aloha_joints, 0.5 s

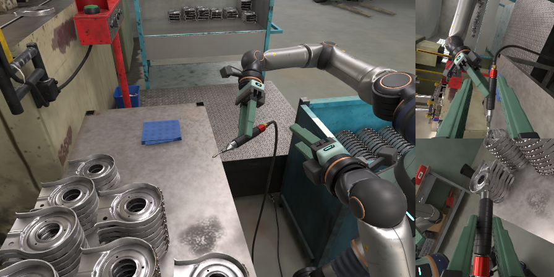R joints 67 88 -61 110 -38 59 -2, 414 -253 1046, 29 82 -49, 34 -57 -75, 22. L joints 46 9 -41 123 70 -63 105, 333 -141 1106, 3 -98 -21, -37 18 -91, 36. Torso joints 305. Camera 596 308 1456, -13 -80 -59, -99 16 0
[0.811, 0.155, -0.710, 2.138, 1.218, -1.101, 1.832, 0.45, 1.166, 1.545, -1.065, 1.923, -0.669, 1.026, -0.034, 0.28, 0.305]

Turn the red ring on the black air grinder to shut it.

[0.837, 0.011, -0.909, 2.151, 0.866, -1.056, 1.840, 0.45, 1.176, 1.629, -1.028, 2.006, -0.385, 1.125, -0.120, 0.00, 0.305]
